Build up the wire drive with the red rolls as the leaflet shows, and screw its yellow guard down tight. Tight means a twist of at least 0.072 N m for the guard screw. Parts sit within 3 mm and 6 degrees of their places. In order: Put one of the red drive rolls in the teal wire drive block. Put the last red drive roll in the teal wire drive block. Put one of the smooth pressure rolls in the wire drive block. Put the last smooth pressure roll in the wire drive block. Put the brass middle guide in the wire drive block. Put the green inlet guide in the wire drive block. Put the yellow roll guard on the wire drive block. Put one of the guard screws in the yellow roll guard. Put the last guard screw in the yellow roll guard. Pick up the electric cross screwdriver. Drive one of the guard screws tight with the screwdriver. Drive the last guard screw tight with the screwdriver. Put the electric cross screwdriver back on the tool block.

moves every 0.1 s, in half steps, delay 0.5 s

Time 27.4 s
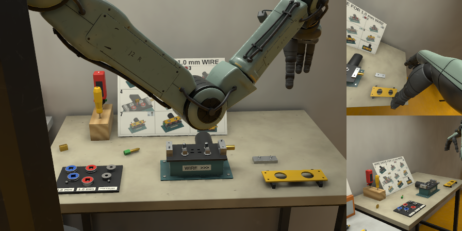C525 R579588503500600500534500594115t519487648i527625649m505626650r484626645e511582444

hold
Rm500498500
Ri497500500m500477498r500488501
Ri495500500m501448482r500451492
Ri494500499m502437455r502431465
Ri495500499m502456451r503443438
Rm502483467r504475447
Rm501496487
Rm500499493r500500492
Ri500501500m500500494
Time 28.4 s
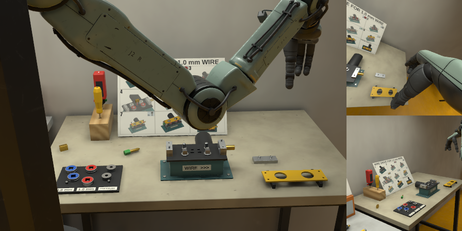C525 R579588503500600500534500594090t519487648i522623649m506570628r483573633e511582444

R489504501t500503501i500498500m500500496
R475512503t500507501i500494500
R452522506500502500500t500510501i500491500
R430534508500504500500t500510500i500491499
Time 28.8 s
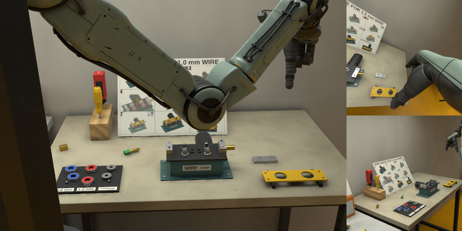C525 R579588503500600500534500594080t520487647i520620650m508553594r487548580e511583444

R415540512500504500500t500510500i500491500
R409542512t500510500i500491500
R409544512499502502500t500511500i500490500
R410546511499504502500t500511500i500489500
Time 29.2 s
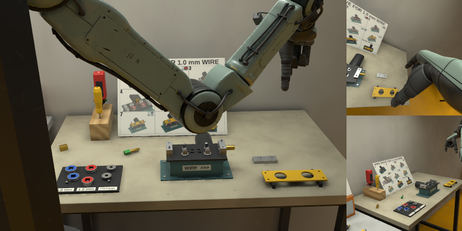C525 R573591504500600500535500594069t520494649i520613650m508553590r487548580e507587444

R409544512500504500500t500511500i500489500
R407544511500504500500t500510500i500495500
R407544511t500503500i500499500
R409544512500502503500t500507499i501490499m500500499r500501499
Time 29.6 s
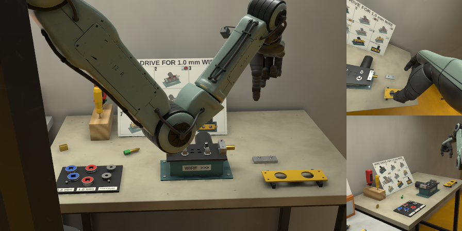C525 R553600506500600500537500593050t520508649i520600650m508553590r487548580e491598441

R409544512500504503500t500499500i500498500m500500501r500501500
R410544511499504502500t500502500m500500501
R409544512500504500500t500501500i499503500r500500501
R407544511
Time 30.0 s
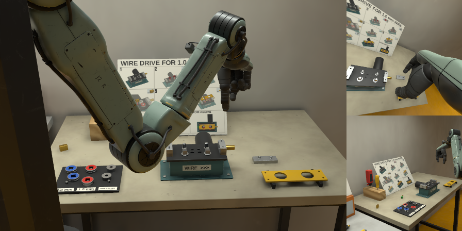C525 R532610508501600500540500592034t520519649i520592650m508552590r487548580e473607436

R407544511500502500500
R409544512502504501500
R410546511500504503500
R409546510
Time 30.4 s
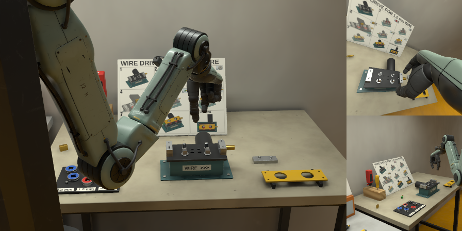C525 R512620511501600500543500590030t520521649i520589650m508552590r487549580e457612428

R407544511500502500500
R407544511502504501500
R409544512502504501500
R409544512502504501500
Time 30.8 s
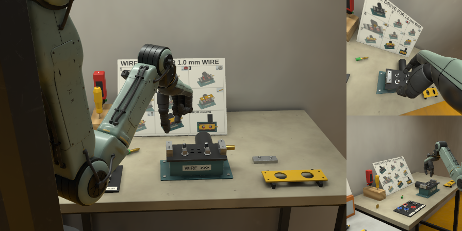C525 R491630513500600500546500589029t520522648i520589650m508552590r487549580e447614417

R410544511
R410544511500502503500
R410544511500504503500
R412544512
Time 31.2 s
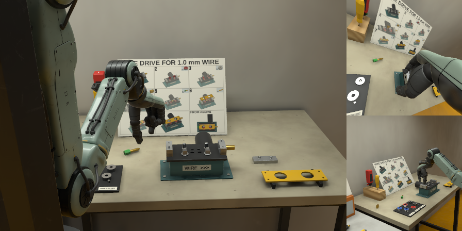C525 R471640515501600500548500588029t520522648i520589650m508552590r487549580e443614408

R420538511499502502500
R433530508499502502500
R451522507502502501500
R469516504
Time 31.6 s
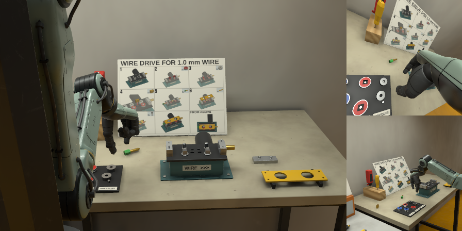C525 R450650517501600500551500586029t520522648i520589650m508552590r487549580e444614406

R484508500
R494502501
R500500500499500502500
hold
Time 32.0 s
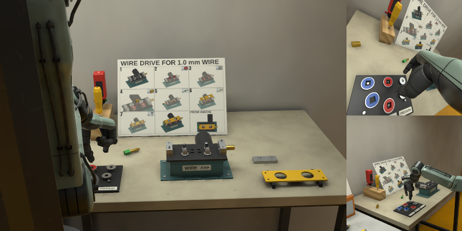C525 R435657519501600500553499585029t520522648i520589650m508552590r487549580e445614409

R500500500
hold
hold
R494512501
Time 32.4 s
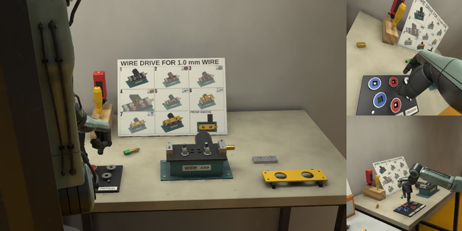C525 R433658519500600500553500585029t520522648i520589650m508552590r487549580e445614409

R489522504
R488528506
R489530504
R493530502
R497526500
R500522500
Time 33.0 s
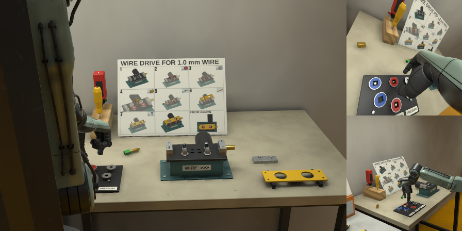C525 R432660519500600500553500585029t520522648i520589650m508552590r487549580e445614410

R500518500
R500510500
hold
Rt500501500i500499500
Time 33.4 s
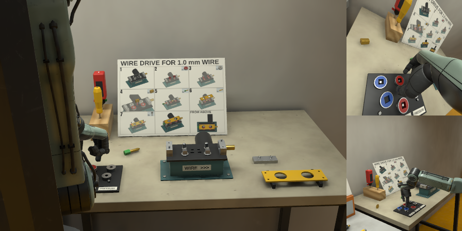C525 R430666520500600500553500585029t520522648i520589650m508552590r487549580e445614410

Rt500505500i500496500
hold
Ri500496500
Rt500504500i500496500
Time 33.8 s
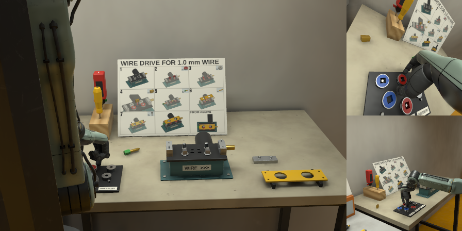C525 R430669520500600500553500585029t520522648i520589650m508552590r487549580e445614410

Ri500495500
Rt500503500
Rt500504500i501494500
Ri501494500
Rt500504500i501493500
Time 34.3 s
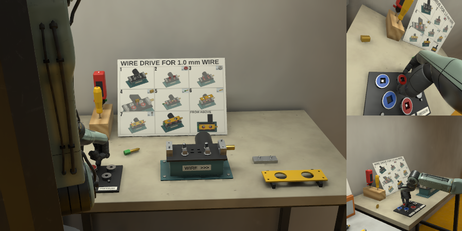C525 R430669520500600500553500585024t520527648i519588650m508552590r487549580e445614410

Rt500499500i501492499
Ri501491499
Rt500502500i500495499
Rt500508499i500494499m500500498r500500498
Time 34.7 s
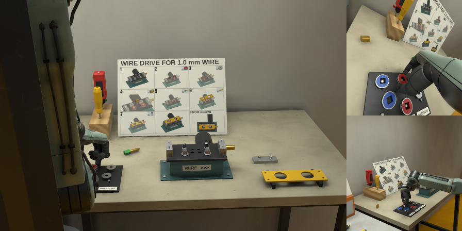C525 R430669520500600501553499585019t520531649i520585651m508552590r487549580e445614410

Rt501512498i501491498m500499496r500500496
Rt501513497i501489497
Ri502488497m500500496r500500496
Rm500500496r500500497
Rt501510498m500500496r500500497
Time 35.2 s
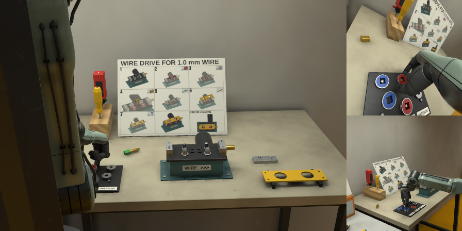C525 R430669520500600501553499585019t519529649i520582650m508552590r487549580e445614410

Rm500500496r500500497
hold
R500500497m500500496r500501497
R500486497
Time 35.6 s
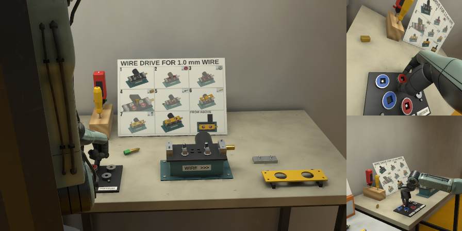C525 R430669520500600501553499585016t520532649i520582650m508552585r487549575e445614410

R503464500t501511498m500501497r500501497
R523442500
R547434499m500502498r499501498
R572446496
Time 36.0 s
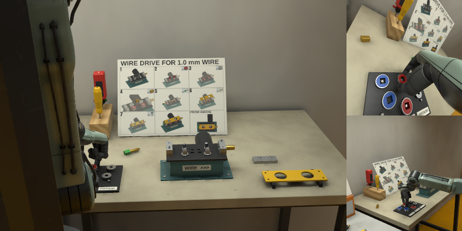C525 R430669520500600500553500585017t520531649i520582650m508552580r487549571e445614410

R592460496
R599468497
R599468497501502498500
R599468497
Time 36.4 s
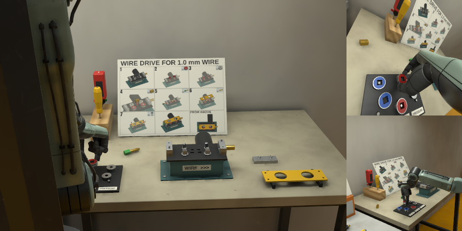C525 R434660520500600500553500585017t519531649i520582650m508553577r487550568e445614409

R599468497
R599468497
R601468495498502499500
R601468495
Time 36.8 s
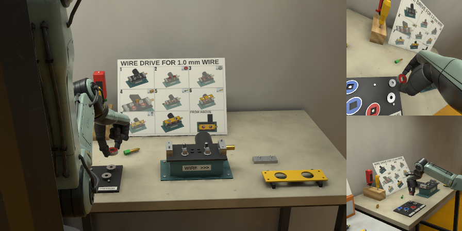C525 R454651519499600500553501585018t519531649i520582650m508554575r486551567e444614408

R599470497500502497500
R598474498
R592484496
R567514496
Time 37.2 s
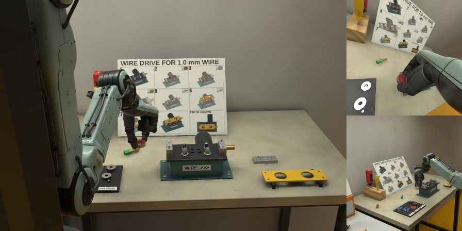C525 R476644519499600500553500585018t519531649i520582650m508554575r486551567e444614413

R538540497
R516542500
R502530501
R497514500
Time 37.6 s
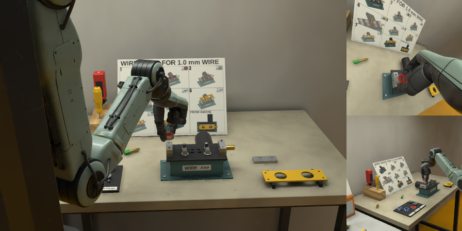C525 R499638518499600500554500584018t519531649i520582650m508554575r486551567e449614422

R498504499
hold
hold
hold
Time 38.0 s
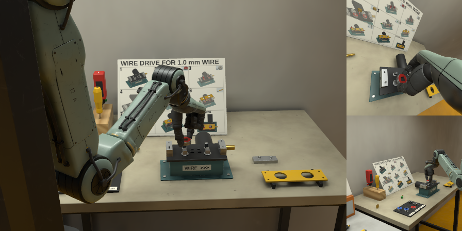C525 R506645518500600500554500584018t519531649i520582650m508554575r486551567e450614421

Rt502511497i501489498r500501500
hold
hold
R498508499
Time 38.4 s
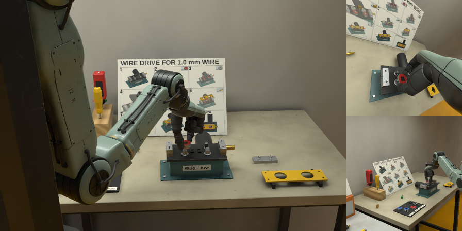C525 R506646518500600500554500584018t519531649i520582650m508554575r486551567e449614421

R497516498
R497520498
R498522499
R500520500
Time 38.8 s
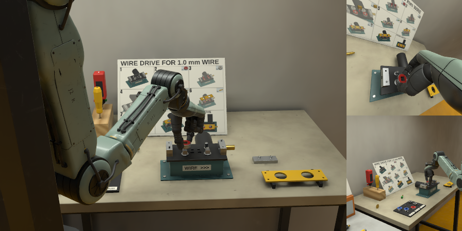C525 R506646518500600500554500584018t520531648i520582650m508554575r486552567e449614421

R500516500
R500510500
hold
hold
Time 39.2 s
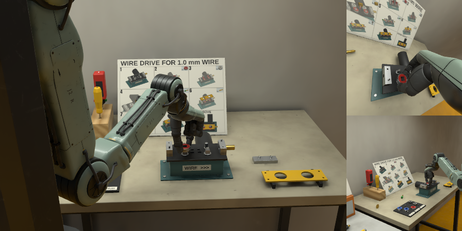C525 R506650518500600500554500584018t520532648i520582650m508554575r486552567e448614419

Rt501506499i501494499
Rt500499500i500499500
Ri500501500
hold
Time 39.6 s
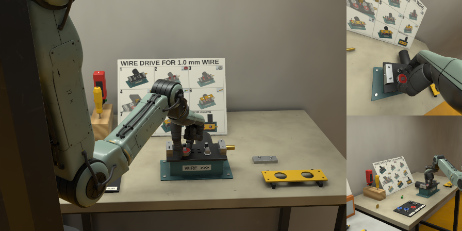C525 R506652518500600500554500584018t520531648i520582650m508554575r486552567e448614419

Rt500499500i500501500
Ri500501500
Rt500495500i499505500m500500501r500500501
Ri499506499m500499506r500498505
Ri500506499m500499507r500499506
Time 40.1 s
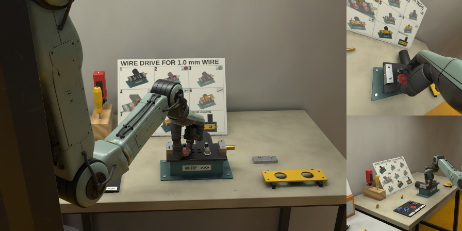C525 R506652518500600500554500584021t520529648i520584651m508554575r486552567e448614419

Rm500500507r500499506
R500492500i500501500m500500507r501499506
R500474500i500499500m500499506r501499505
R491456498500502500500t500498500i500499500m500499504r500499504
R477440494
R452450490500504500500t500499500m500500501
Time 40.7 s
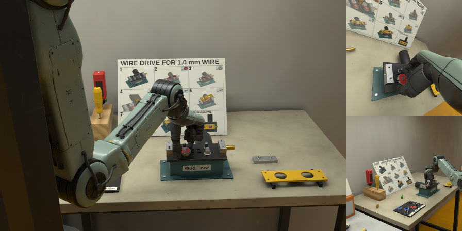C525 R506653518500600500554500584027t520525648i519590649m508553582r486550573e448614419

R426482485499506502500
R408508481499508502500
R405518479500508500500
R406522480500508500500
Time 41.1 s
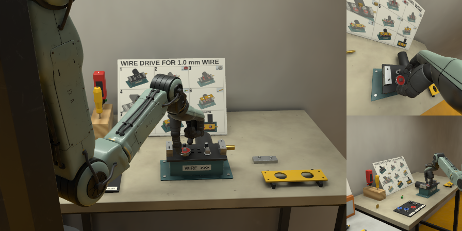C525 R504645517500600500555500584028t520524648i519590649m508552589r486549579e448614419

R406522480499508502500
R408520481499508502500
R408520481499508502500
R410520482500506503500
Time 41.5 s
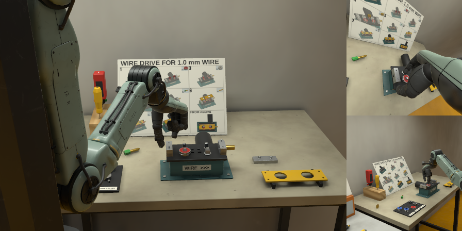C525 R487642514500600500559499581029t520523648i519590649m508552589r486549579e443614409

R410520482500506503500
R411520481499508502500
R411522481498508503500
R417522483498506503500
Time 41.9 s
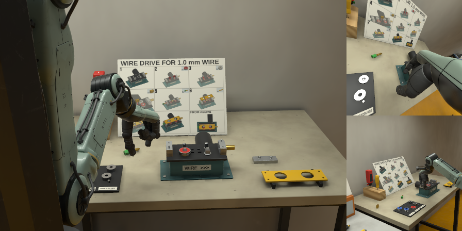C525 R467647509501600500564499576029t520523648i519590649m508552589r486549579e443613399

R431522487499506502500
R452522490
R475524496498502503500
R493520499
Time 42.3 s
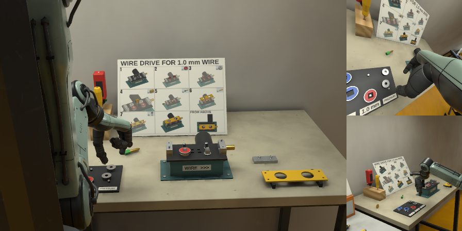C525 R447651504501600501569499572029t520523648i519590649m508552589r486549579e448613397

hold
hold
R500500500
hold
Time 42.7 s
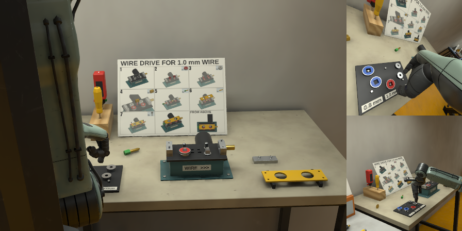C525 R433656501501600501572499570029t520523648i519590649m508552589r486549579e450613400

hold
hold
hold
R495510503
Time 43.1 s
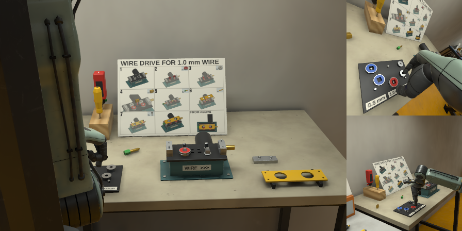C525 R433658501500600500572500570029t520523648i519590649m508552589r486549579e450613400

R491522505
R489530507
R492532507
R495530503
R497526500
R500522500
R500516500
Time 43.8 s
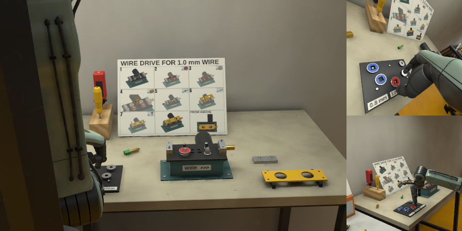C525 R432661502500600500572500570029t520523648i519590649m508552589r486549579e450613401

R500508500
hold
Rt500501500
Rt500505500i500496500
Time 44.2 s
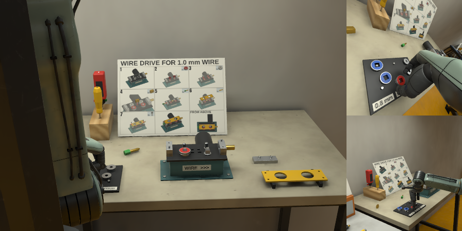C525 R431667503500600500572500569029t520523648i519590649m508552589r486549579e450613401

hold
Rt500504500
R500502500500502500500t500503500i500496500
Rt500503500
R500502500500500500500t500504500
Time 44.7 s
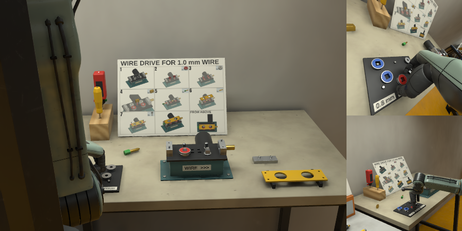C525 R431669503500600500572500570028t520524648i519590649m508552589r486549579e450613401

Rt500504500i501496500
Rt500504500
Rt499500500i500501500
Rt500504499i500497499
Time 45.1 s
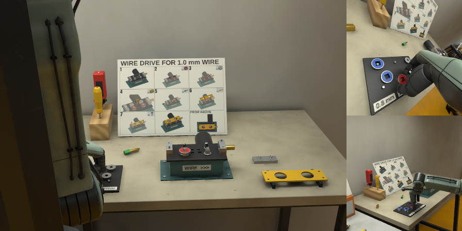C525 R431669503500600500572500569022t520528649i520586650m508552589r486549579e450613401

Rt500508498i500494499m500500497r500500497
Rt501510498i501491499m500500496
Rm500500496r500500496
Rt501510498i501491498m500500496r500500497
Rm500500496r500500497
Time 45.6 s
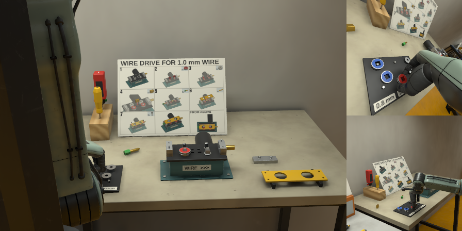C525 R431669503500600500572500569019t520530649i520584650m508552589r486549579e450613401

Ri501491498m500500496r500501497
R501498498
R501484498m500500496r500501497
R502464501
